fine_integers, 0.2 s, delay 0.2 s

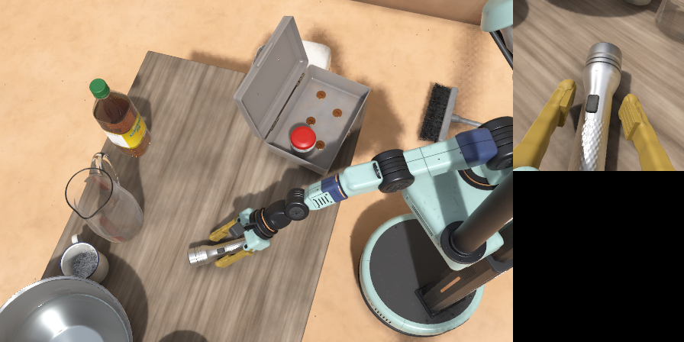R 190 588 908, 12 83 -55, 97 -20 -9, 49. Camera -164 570 2081, 38 -11 -92, -45 -89 -8
19044,58764,90759,-18192,-14039,-8972,4909

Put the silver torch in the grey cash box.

19059,58760,90772,-18170,-14041,-9006,1162
